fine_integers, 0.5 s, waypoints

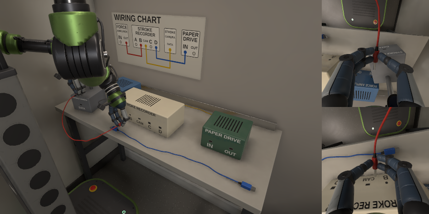R 239 -121 58, 1 -1 -100, 7 100 0, 7, tips 0 -13 144, 12 12 146, -12 10 146. L 231 152 133, 1 -2 -100, 0 100 -2, 6, tips 0 13 144, 12 -10 145, -12 -10 145. Base. Camera -225 -684 561, 69 50 -52, 58 -82 -2
23861,-12112,5807,1127,31290,-77,695,0,-1305,14412,1152,1174,14602,-1151,1026,14618,23136,15221,13279,-26,31304,-248,636,0,1339,14396,1151,-991,14504,-1152,-1022,14517,0,0,0

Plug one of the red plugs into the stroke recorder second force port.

25670,-9438,5586,-377,31396,67,0,0,803,13406,1151,-718,13705,-1152,-964,13625,24464,15564,13340,1480,31358,20,0,0,-1103,13170,1151,1357,13151,-1151,1290,13252,0,-6,-3
